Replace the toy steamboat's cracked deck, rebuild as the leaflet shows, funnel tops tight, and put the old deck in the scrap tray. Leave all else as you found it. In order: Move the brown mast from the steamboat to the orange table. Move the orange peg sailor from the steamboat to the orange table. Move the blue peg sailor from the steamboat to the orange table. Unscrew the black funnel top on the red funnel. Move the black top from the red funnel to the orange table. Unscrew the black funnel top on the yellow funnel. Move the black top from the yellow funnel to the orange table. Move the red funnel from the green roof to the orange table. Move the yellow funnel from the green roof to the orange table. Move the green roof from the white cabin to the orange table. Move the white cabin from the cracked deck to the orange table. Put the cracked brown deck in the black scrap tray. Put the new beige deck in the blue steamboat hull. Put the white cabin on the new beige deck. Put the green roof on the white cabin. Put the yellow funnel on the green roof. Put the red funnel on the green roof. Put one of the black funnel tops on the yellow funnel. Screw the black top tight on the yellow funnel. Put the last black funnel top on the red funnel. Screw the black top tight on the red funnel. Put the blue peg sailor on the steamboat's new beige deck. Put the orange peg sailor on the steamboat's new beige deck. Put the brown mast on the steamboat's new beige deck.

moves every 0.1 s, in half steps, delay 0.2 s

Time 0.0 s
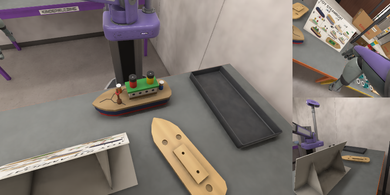C552 R380579363500600500517500401093t515490622i521603619m504605623r487605619l472601598e388537407

hold
Rm500499500
Ri498500500m500485501r500493502l500498501
Ri496500500m500461494r500464501l501481507
Ri495500500m501442477r501442485l504457503
Rm502448465r503438464l509439482
Rm502469470r504460461l509450468
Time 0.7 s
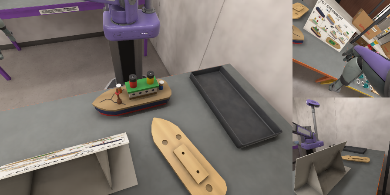C552 R380579363500600500517500401081t515490622i518603619m504568618r487572621l473583605e388537407

Ri499500500m501488483r503482471l507473470
Rm501496493r501495487l503492483
hold
Rr500499498
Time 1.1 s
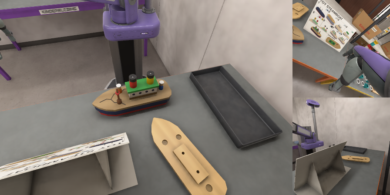C552 R380579363500600500517500401065t515490622i516603619m506537588r491532581l481533574e388537407

Rr500500498l501500498
Re500498500
Rl501500499e500496502
Re500496502
R502502502e502496502
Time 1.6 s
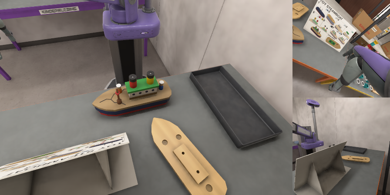C552 R380579363500600500517500401065t515490622i516603619m506536587r491531578l481533571e388537407

Re504496501
Re502494502
Re502494500
Re502494500
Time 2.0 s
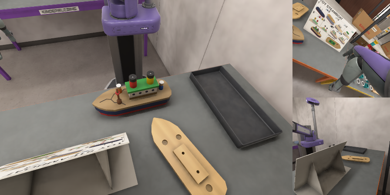C552 R380579363500600500517500401065t515490622i516603619m506536587r491532578l482532571e388536407

Re502492500
Re502492500
R500496500e502490500
Re502492500
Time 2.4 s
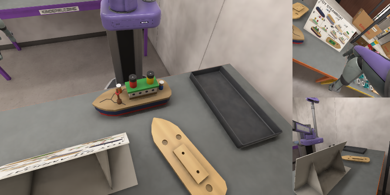C552 R380579363500600500517500401065t515490622i516603619m506536587r491532578l482532571e389534407

Re502492500
R502498500e502494500
Re502494500
hold
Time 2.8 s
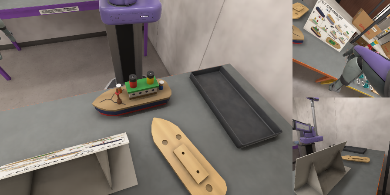C552 R380579363500600500517500401065t515490622i516603619m506536587r491532578l482532571e389533407

hold
hold
hold
hold
hold
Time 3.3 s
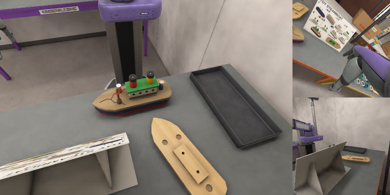C552 R380579363500600500517500401065t515490622i516603619m506536587r491532578l482532571e389533407

B494503500
B481510500
B467517500
B459521500
B457522500
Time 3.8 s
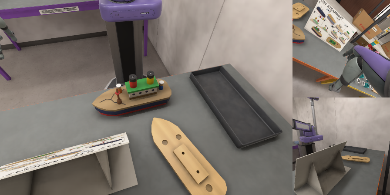C552 R381580368500600500517500401065t515490622i516603619m506536587r491532578l482532571e392532416

B461519500
B471514500
B486507500
R499502494
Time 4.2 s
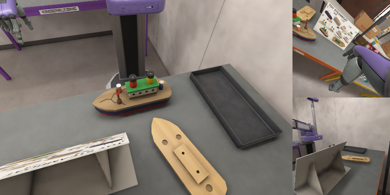C552 R388579388500600500517500401065t515490622i516603619m506536587r491532578l482532571e397533433

hold
hold
hold
hold
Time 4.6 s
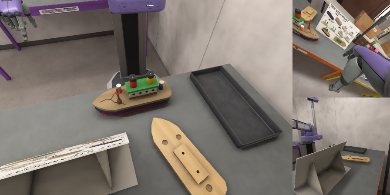C552 R388579389500600500517500401065t515490622i516603619m506536587r491532578l482532571e397532434

hold
R515502492500498498500t500501500i500499500
R535504481501494494500t500505500i500496501
R562508467501492492500t500508500i500493502
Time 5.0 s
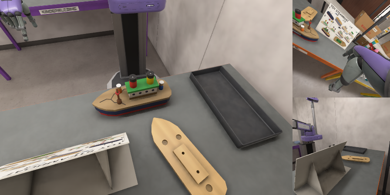C552 R388579390500600500517500401065t515490622i516603619m506536587r491532578l482532571e398533434

R580510456502488488500t500510500i499491503
R591514450504486486500t500511500
R594514446504486486500t500511500i500494501
R596514447504486486500t500511500i500494501
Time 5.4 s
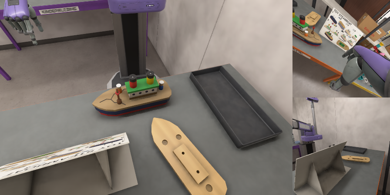C552 R401581383506600502523500403052t515499622i515595621m506536587r491532578l482532571e405535425

R596514447503486484500t500510500i500492501
R596514447503486484500t500507500i500492501
R596514447505486485500t500506500i500491501
R598514447504486486500i500490501
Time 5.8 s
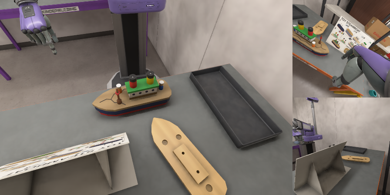C552 R420584372515599506533500405035t515512622i515587622m506536587r491532578l482532571e415538413

R596514447504486486500t500504500
R596516447504486486500t500504500i500497500
R596518447507488485500t500499500i500502500
R594522446507488485500t500499500i500501500
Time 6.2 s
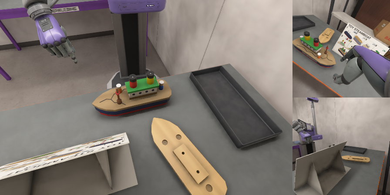C552 R440587361523597511542501409024t515517622i515577623m506536587r491532578l482532571e425542400

R594524446506486487500t500501500i500502500
R593530448506486487500t500503500i500502500
R589534452506488487500
R571542461504490490500
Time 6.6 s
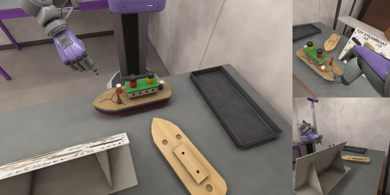C552 R459592350530593519550501414025t515518622i515578623m506536587r491532578l482532571e436547385

R551546472503494492500
R527538486
R509526495t500504499
R500512500498500500500t501520495i501484499m500499497r500499497l501499498
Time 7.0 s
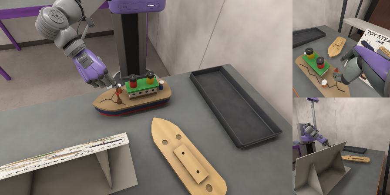C552 R472600343535591524556501417023t515520622i515580623m506536587r491532578l482532571e443556376

Rt500499500i500502500m500501500r500500499l501500500
Rt500495501i500502500m500500501
Ri499505500m500501502r500500501
Rt500498501i500496500
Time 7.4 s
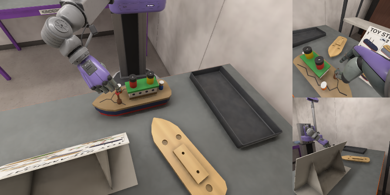C552 R473603342535591524556500417012t515528621i516574623m507536585r491531577l482532570e443557376

Rt500499500i500497500
Rt500499500
hold
hold
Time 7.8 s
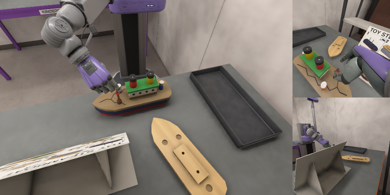C552 R473603342535591524556500417020t515521622i515575623m507537587r491531578l482532570e443557376

hold
hold
R499496504
hold
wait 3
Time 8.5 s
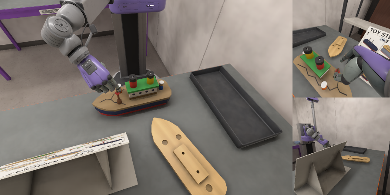C552 R473603342535591524556500417021t515520622i515575623m507537587r491531578l482532570e443557376

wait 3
R500516502500498500500
R500536502
R500560500
R500572500
R500576502
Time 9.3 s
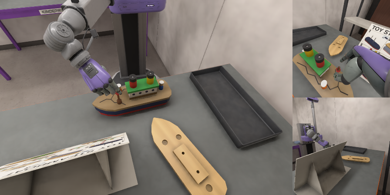C552 R473609342535591524556500417021t515520622i515575623m507537587r491531578l482532570e442563376

R500568502
R498552502
R498536502t500502500i500491500
R500518502t500506500i500488499
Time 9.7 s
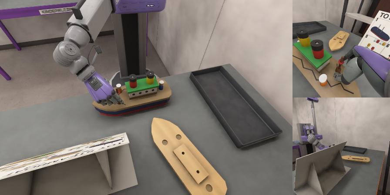C552 R473623342535591524556500417021t515520622i515575623m507537587r491531578l482532570e442575375

R500506502t500509500
Rt500511500i501494499
Rt500502499
R500498502t500504498i501493499m500499498r500500497l501500499
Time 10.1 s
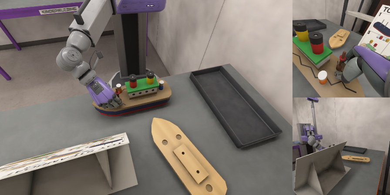C552 R473626342535591524556500417007t515528622i516564622m507537587r491531578l482532570e442577375

Rt501507497i501489498m500498496r500499496l501499496
Rt501509497i501488497m500498496r500499496l502499496
Rt501510498i502487497m500498496r500499496l502499496
Rt501510497m500498496r500499496l502500496
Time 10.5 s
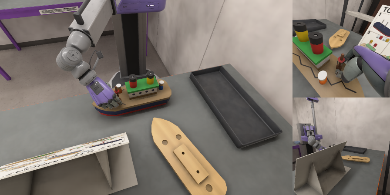C552 R473626342535591524556500417003t515530621i516561622m507535584r492531575l482531567e442577375

Rm500498496r500499496l501499496
Rm500499496r500499496l501499496
Rm500499496r500499496l500499496
Rm500499496r500499496
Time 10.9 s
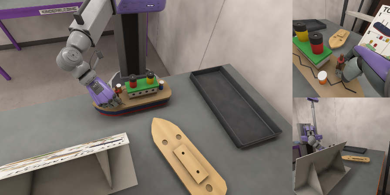C552 R473626342535591524556500417001t515530621i516560622m507533578r492529571l484530561e442577375

Rm500499496r500499496l500500498
Rm500499496r500499496l501501498
R500492502
R500480502m500500497r500500496l500501499
R498468502
R494460497
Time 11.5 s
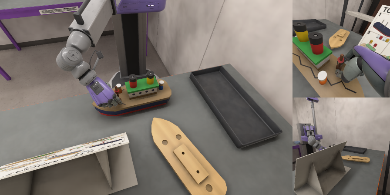C552 R473625342535591524556500417001t515530621i516560622m507531573r492528567l484531557e443576375

R481464479500508500500t501512497m500501498r500501498
R461472451500518500500
R444490430500526498500
R436508419500530498500
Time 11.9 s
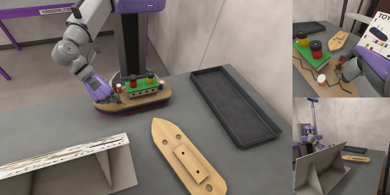C552 R470619339535591523553500416002t515529621i516559622m507532571r492528565l483531557e440570373

R439534423498530500500
R449562437498526502500
R466578458498518502500t502512497i501491498r500500498
R481580479498510500500
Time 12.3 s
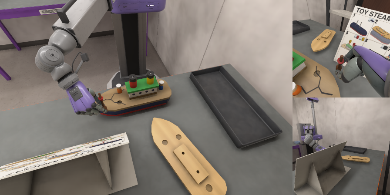C552 R459622324540590516537500407002t515529622i516559622m507533570r492529564l483531557e432576364

R491566492
R496542499500502502500
R500520502500502502500t502511497i501492498
R502508502t502510497i501493498
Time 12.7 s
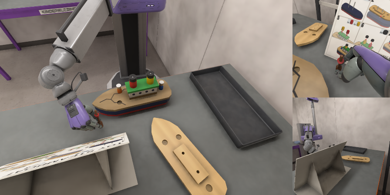C552 R455637319541590513531500405002t515529622i516559622m507533570r492529564l483531557e430588362

hold
hold
hold
hold
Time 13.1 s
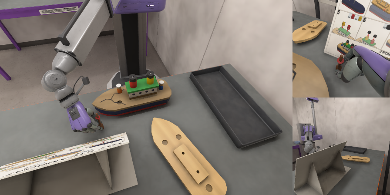C552 R455639319541591513530500405002t516529622i516559622m507533570r492529564l483531557e430589362

R500500500506500501500
R500502498514500502500t501511496
R501506496520500503500
R501506496518500503500t501509498i501494499
R500502498512500502500t500503500i500498500r500500499
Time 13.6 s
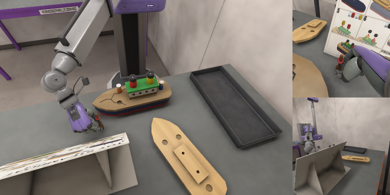C552 R455639319540590518530506405002t516529622i516559622m507533570r492529564l483531557e430588358

R500502500t500499500i500501500r500500501
Rt500499500r499500500
Rt500499500i500501500r500500499
Rt500499500i500501500r500500499
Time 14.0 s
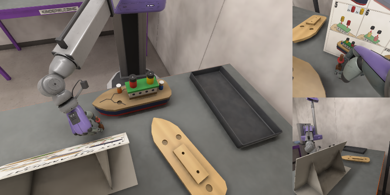C552 R455640319539589525530513405004t516528622i516560622m507533570r493529565l483531557e431588356

Rt500497500i499503501
Rt500494500i499509501m500500504r500500503l500500503
Rt500492500i499512501m500501505r499501507l500499506
Rt500492500i500511501m500502511r499501506l500501509
Rt500496500i500507500m500501506l500500505
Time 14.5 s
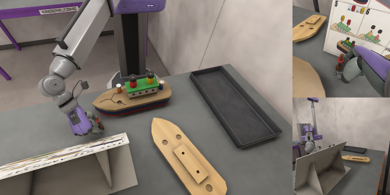C552 R455641319539589525530513405011t516523622i515566623m507533572r493529566l483531558e431588356

Rt500499500m500501504r500501503l500501503
R500494502t500502500m500501506r500501503l500501502
R500478502l500501502
R500460502r500501503l500501502
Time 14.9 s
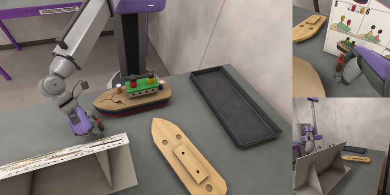C552 R455641319539589525530513405021t516518622i515575623m507534580r492530573l482531564e431588356

R500444502m499501503r500501503l500501502
R500436502r500501503l500501505
R500430502
R500428502m500501501l500500503
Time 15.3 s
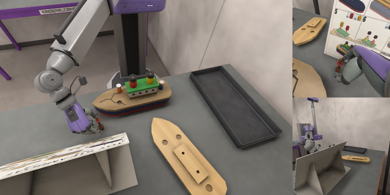C552 R455633319539589524530513405020t516520622i515575623m506535586r492531576l482532567e431579356

R502428502
R504428511
R516432541496500499500
R528440575492500499500
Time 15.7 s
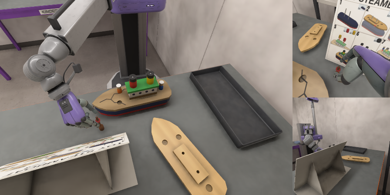C552 R455619319539589524530513405021t516520622i515575623m506536587r492532578l482532570e431567357

R539458599490500498500
R543476610490498496500
R545490613490498496500
R541500610490500498500
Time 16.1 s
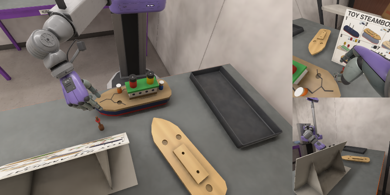C552 R461609334539590519530508405021t516520622i515575623m506536587r492532578l482532570e438561377

R537514597492500499500
R530526578494500499500
R517528545
R505524517
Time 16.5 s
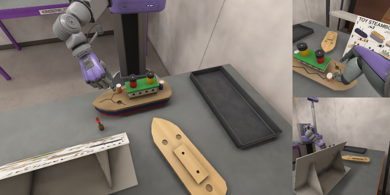C552 R470610354540591513530501404021t516520622i515575623m506536587r492532578l482532570e445563399

R500514502500498498500
hold
hold
hold
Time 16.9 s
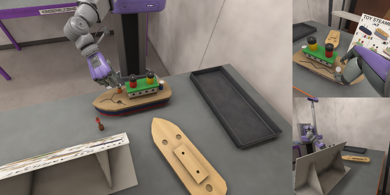C552 R471614357541591513530500405021t516520622i515575623m506536587r492532578l482532570e446566401

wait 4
R500514502
R500528502500502502500
R500542502
R500546500
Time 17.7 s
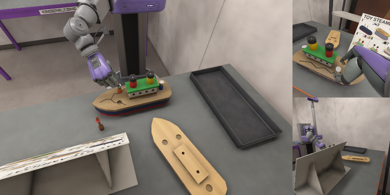C552 R471616357541591513530500405021t516520622i515575623m506536587r492532578l482532570e446569401

R498542500
R498530502t499502500i500491499
R500516502t499505500i500488499
R500506502t499508500i500490499
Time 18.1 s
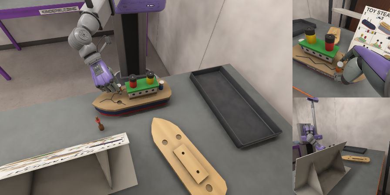C552 R471624357540591512530500404021t516520622i515575623m506536587r492532578l482532570e446575400

Rt500510500i500497500
Rt500510500i500498500
Rt500504500
Rt500504500i500496500
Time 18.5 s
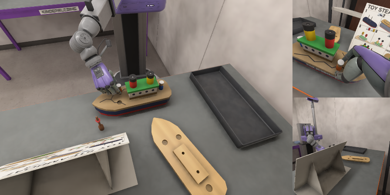C552 R471626357540591512529500404007t515529622i515565623m506536587r492532578l482532570e446576400

Rt501503498m500500499r500499499
Rt501508497i501493499m500498496r500499496l501499497
hold
Rt501509497i502491498m500498496r500499496l502499496
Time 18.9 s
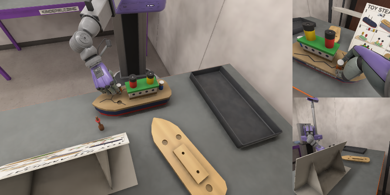C552 R471626357540591512529500404003t515532622i516564622m506536587r492532578l482532570e446576400

Ri501491498m501498496r500499496l502500496
Rm501498496r500499496l502500496
Rm500499496r500499496l501499496
Rt501509497i502490498m500499496r500499496l500499496
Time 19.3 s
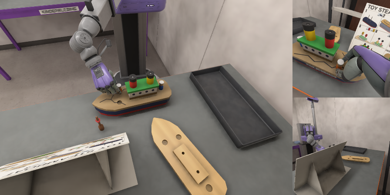C552 R471626357540591512529500404001t515533621i516563622m507534581r492530573l483531565e446576400

Rm500499496r500499496l500499496
R500492502t501510497m500499496r500499496
R500480502m500499496r500499496l501500498
R498464502i501490498m500499496r500499496l501501498
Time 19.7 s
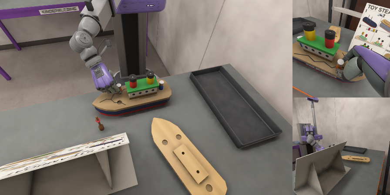C552 R471626357540591512529500404000t515533621i516563622m507532577r492529569l483530560e446576400

R496454499t502511497m500500497r500500496
R477448492m500500497l500501499
R446448483t502512496m500501498
R417462472500500498500i501490498m500501498r499500497
